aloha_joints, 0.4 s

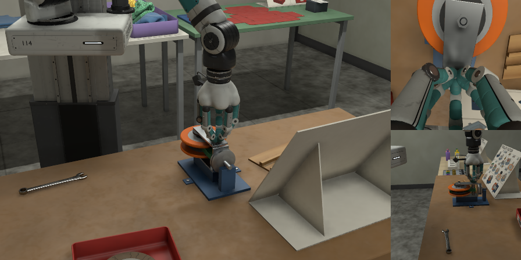R joints -54 47 92 0 41 -12, 405 469 131, 0 0 -100, 41 91 0, 2, tips 0 -11 145, 10 0 146, 5 7 145, -5 6 145, -10 -3 147. Torso joints 861. Camera 1439 381 664, -89 3 -45, 3 100 1
[-0.935, 0.816, 1.606, -0.001, 0.714, -0.210, 0.01, 0.000, -0.011, 0.145, 0.010, 0.000, 0.146, 0.005, 0.007, 0.145, -0.005, 0.006, 0.145, -0.010, -0.003, 0.147, 0.861]

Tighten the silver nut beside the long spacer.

[-0.937, 0.825, 1.606, -0.004, 0.708, 0.382, 0.00, 0.000, -0.007, 0.143, 0.003, 0.000, 0.142, 0.002, 0.003, 0.143, -0.002, 0.002, 0.142, -0.002, -0.001, 0.142, 0.861]
